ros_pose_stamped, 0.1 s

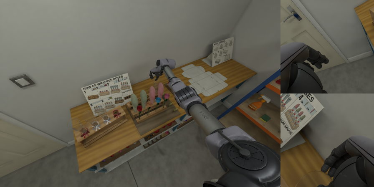R 581 -653 270, -3 -1 -100, 100 0 -3, 23, tips 15 28 124, 22 65 125, 5 66 125, -11 40 66, -27 37 59. L 476 359 253, 0 0 -100, -100 0 0, 96, tips 15 12 123, 26 -105 124, 5 -106 125, -16 -106 122, -40 -102 103. Base. Head -48 52. Camera 210 -56 944, 41 -46 -79, -74 -67 0
right_pose: {position: {x: 0.5809, y: -0.6530, z: 0.2699}, orientation: {x: -0.706, y: -0.708, z: 0.013, w: 0.007}}
right_gripper: {position: 0.0226}
right_thumb: {thumb_x: 0.0150, thumb_y: 0.0279, thumb_z: 0.1240}
right_index: {index_x: 0.0221, index_y: 0.0655, index_z: 0.1251}
right_middle: {middle_x: 0.0050, middle_y: 0.0656, middle_z: 0.1253}
right_ring: {ring_x: -0.0113, ring_y: 0.0402, ring_z: 0.0657}
right_little: {little_x: -0.0270, little_y: 0.0374, little_z: 0.0594}
left_pose: {position: {x: 0.4757, y: 0.3587, z: 0.2531}, orientation: {x: 0.707, y: -0.707, z: 0.000, w: 0.000}}
left_gripper: {position: 0.0960}
left_thumb: {thumb_x: 0.0150, thumb_y: 0.0120, thumb_z: 0.1231}
left_index: {index_x: 0.0259, index_y: -0.1054, index_z: 0.1244}
left_middle: {middle_x: 0.0050, middle_y: -0.1062, middle_z: 0.1253}
left_ring: {ring_x: -0.0161, ring_y: -0.1063, ring_z: 0.1217}
left_little: {little_x: -0.0397, little_y: -0.1020, little_z: 0.1032}
base: {forward: 0.0000, left: 0.0000, turn_left: 0.000}
head: {pan: -0.839, tilt: 0.908}

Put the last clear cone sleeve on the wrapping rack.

right_pose: {position: {x: 0.5807, y: -0.6532, z: 0.2700}, orientation: {x: -0.706, y: -0.708, z: 0.013, w: 0.007}}
right_gripper: {position: 0.0148}
right_thumb: {thumb_x: 0.0150, thumb_y: 0.0310, thumb_z: 0.1240}
right_index: {index_x: 0.0221, index_y: 0.0615, index_z: 0.1251}
right_middle: {middle_x: 0.0050, middle_y: 0.0606, middle_z: 0.1253}
right_ring: {ring_x: -0.0115, ring_y: 0.0399, ring_z: 0.0650}
right_little: {little_x: -0.0273, little_y: 0.0377, little_z: 0.0589}
left_pose: {position: {x: 0.4757, y: 0.3588, z: 0.2532}, orientation: {x: 0.707, y: -0.707, z: 0.000, w: 0.000}}
base: {forward: 0.0000, left: 0.0001, turn_left: 0.000}
